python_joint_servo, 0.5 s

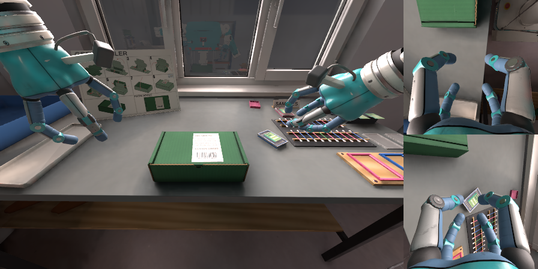R joints 16 32 -14 130 32 -90 85, 447 -225 893, 58 26 -77, 63 -74 22, 34, tips 0 -24 123, 24 0 123, 0 24 123, -24 0 124. L joints 63 62 -61 129 77 -83 123, 377 199 911, 12 -13 -98, -70 -71 1, 62, tips 0 38 123, 38 0 124, 0 -38 124, -38 0 123. Torso joints 432. Base. Head 0 35. Camera 165 0 1041, 82 0 -57, 0 -100 0
right.servo_j([0.282, 0.552, -0.246, 2.277, 0.566, -1.567, 1.491])
right.gripper.move(0.034)
right.move_thumb(0.000, -0.024, 0.123)
right.move_index(0.024, 0.000, 0.123)
right.move_middle(0.000, 0.024, 0.123)
right.move_ring(-0.024, 0.000, 0.124)
left.servo_j([1.092, 1.082, -1.069, 2.243, 1.341, -1.444, 2.154])
left.gripper.move(0.062)
left.move_thumb(0.000, 0.038, 0.123)
left.move_index(0.038, 0.000, 0.124)
left.move_middle(0.000, -0.038, 0.124)
left.move_ring(-0.038, 0.000, 0.123)
torso.move(0.432)
base.move(0.000, 0.000, 0.000)
head.move(0.001, 0.611)

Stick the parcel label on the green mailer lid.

right.servo_j([0.281, 0.552, -0.245, 2.283, 0.567, -1.571, 1.493])
right.move_thumb(0.000, -0.024, 0.124)
right.move_middle(0.000, 0.023, 0.123)
right.move_ring(-0.025, 0.000, 0.124)
left.servo_j([1.093, 1.081, -1.070, 2.242, 1.341, -1.444, 2.154])
left.move_thumb(0.000, 0.039, 0.123)
left.move_middle(0.000, -0.037, 0.124)
head.move(0.000, 0.611)
